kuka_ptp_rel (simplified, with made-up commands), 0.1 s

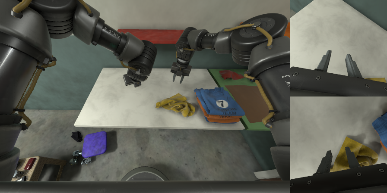R joints 107 11 -129 62 -64 26 -14, 678 -222 934, 9 -4 -100, -40 -92 0, 37. L joints 121 -7 -126 102 -67 -8 38, 591 67 994, 58 20 -79, 37 -93 3, 40. Torso joints 699. Base. Head 0 49. Camera 128 -1 1392, 66 0 -75, 0 -100 0

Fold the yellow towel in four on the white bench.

R: PTP_REL {A1 -0.10, A2 0.65, A3 -0.17, A4 0.79, A5 0.89, A6 -0.30, A7 -3.01}
R: GRIP(38.8)
L: PTP_REL {A1 0.16, A2 0.83, A3 -0.61, A4 3.21, A5 0.92, A6 -4.77, A7 -0.53}
L: GRIP(39.3)
